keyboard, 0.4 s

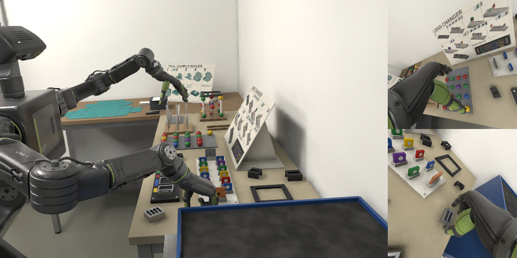R -7 522 883, 0 100 0, 97 0 23, 37, tips 15 11 124, 15 83 125, 7 43 74, -10 40 66, -22 39 59. L -108 316 1472, 0 100 -1, -91 0 -41, 96, tips 15 12 123, 21 -106 124, 4 -106 125, -13 -107 122, -28 -104 102. Base. Camera 558, -2 29 96, 100 6 0

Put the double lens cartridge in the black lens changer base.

R> a1 f13
